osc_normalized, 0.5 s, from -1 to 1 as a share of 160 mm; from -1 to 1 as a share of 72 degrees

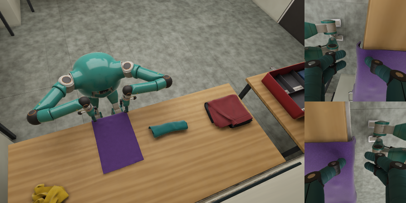R 348 -110 834, -5 13 -99, -100 -1 5, 36, tips 0 -27 145, 12 26 146, -12 26 146. L 349 114 834, -5 -14 -99, 100 0 -5, 36, tips 0 27 145, 12 -26 146, -12 -26 146. Base. Camera 1116 -74 2130, -48 27 -83, 37 92 8

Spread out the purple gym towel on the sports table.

[0.029, 0.001, 0.230, 0.001, -0.011, 0.000, 0.43, 0.000, 0.000, 0.000, 0.000, 0.000, 0.000, 0.000, 0.000, 0.000, 0.029, -0.002, 0.232, 0.000, -0.010, 0.000, 0.42, 0.000, 0.000, 0.000, 0.000, 0.000, 0.000, 0.000, 0.000, 0.000, 0.000, 0.000, 0.000]
